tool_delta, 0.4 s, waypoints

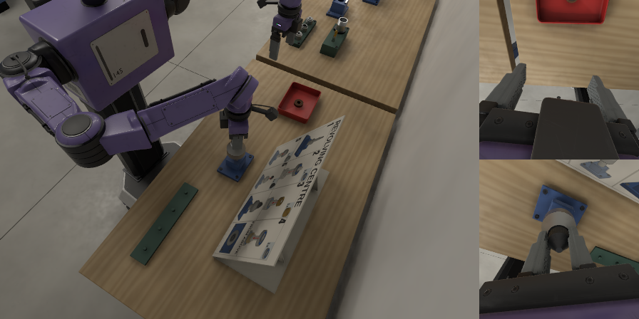R 11 669 472, 0 100 0, 8 0 -100, 29. L 161 611 816, 0 100 0, -60 0 -80, 94. Base. Camera 809, 2 85 52, 100 -3 0

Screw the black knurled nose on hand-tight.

R500500501500500585471 L500500500 B500500500
